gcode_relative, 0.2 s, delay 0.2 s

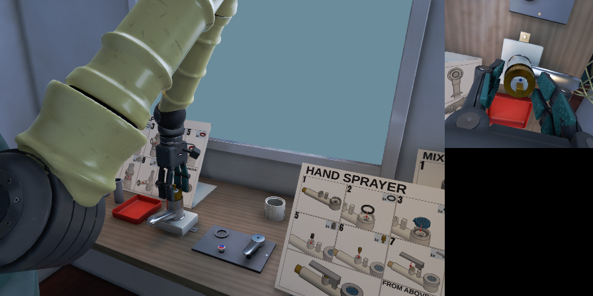R 591 -207 121, 0 0 -100, -93 37 0, 56. Base. Camera -213 -502 556, 93 17 -34, 18 -98 1

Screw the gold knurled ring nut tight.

G91 G1 X0.0 Y-1.0 Z-0.1 A-0.1 B0.0 C23.0 S55.8
